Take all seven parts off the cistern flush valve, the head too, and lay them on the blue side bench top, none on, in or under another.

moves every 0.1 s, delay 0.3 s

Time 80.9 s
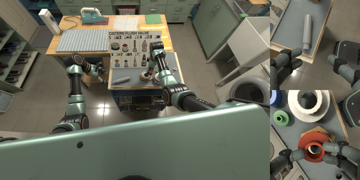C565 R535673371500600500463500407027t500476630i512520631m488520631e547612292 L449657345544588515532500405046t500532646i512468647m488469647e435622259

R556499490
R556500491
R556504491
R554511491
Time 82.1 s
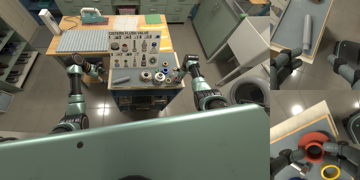C565 R591692363500600499464499407027t500476630i512520630m488520631e582613286 L448657345544588515532500405046t500532646i512468647m488469647e434621259

Rm500496499
hold
R499500499t500503499i500496498m500497499
R499501499t500501500i500499500m500499500
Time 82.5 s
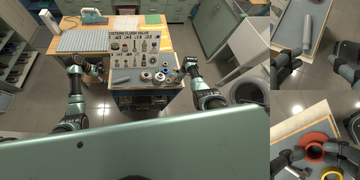C565 R591695363500600500464500407027t500476630i512520630m488521631e581612287 L448657345544588515532500405046t500532646i512468647m488469647e434622260

R499501499t500499500i500501500m500501500
R499501499t500497501i500502500m500502500
Rt500496501i500504500m500504500
Rt500495501i500505500m500505500
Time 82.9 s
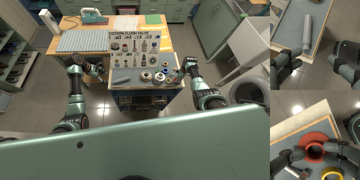C565 R591695363501600500464500407027t500476629i512521630m488521631e581612287 L449657346544588515532500405046t500532646i512468647m488469647e434622260

Rt500496500i500505500m500505500
R500496499t500499499m500503499
R500494499
R500489499
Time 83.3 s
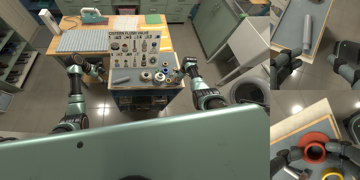C565 R591696363500600500464500407036t500472630i512525630m488525631e581612287 L448657345544588515532500405046t500532646i512468647m488469647e434621259

R500483499
R501472499501500501500
R502463500503500501500
R506457504508500501500
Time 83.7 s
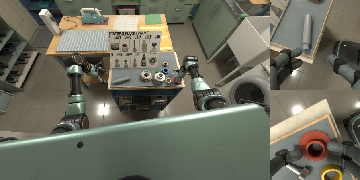C565 R591693363501600500464500407039t500471629i512527631m488527631e582613287 L449657345544588515532500405046t500532646i512468647m488469647e434622259

R509454507512500502500
R511458509515500503500
R512462511516500503500
R509472508513500502500
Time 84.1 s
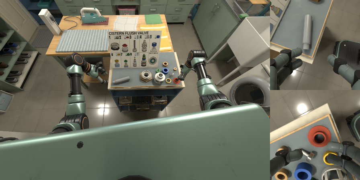C565 R593677365499600508464508407039t500471629i512527631m488527631e588613281 L449657345544588515532500405046t500532646i512468647m488469647e434621259

R505482505508500502500
R502491502504500501500
hold
R499499499
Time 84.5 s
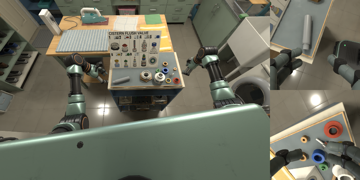C565 R597663369496596528463525410039t500471629i512527631m488527631e600611274 L448657346544588515532500405046t500532646i512468647m488469647e434621260

hold
hold
hold
hold
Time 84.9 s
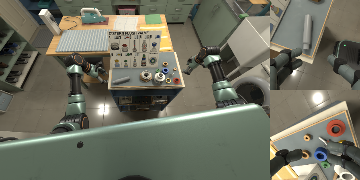C565 R598661370496595530463527411039t500471629i512527631m488527631e602610272 L448657345544588515532500405046t500532646i512468647m488469647e434621259

hold
hold
hold
hold
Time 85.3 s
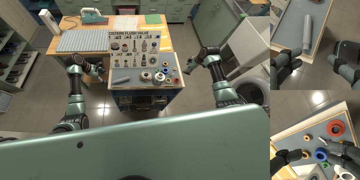C565 R598661370496595530463527411039t500471629i512527631m488527631e602610273 L448657345544588515532500405046t500532646i512468647m488469647e434621259

hold
hold
hold
hold
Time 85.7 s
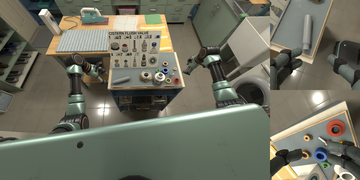C565 R598661370496595530463527411039t500471629i512527631m488527631e602610273 L448657345544588515532500405046t500532646i512468647m488469647e434621259

done
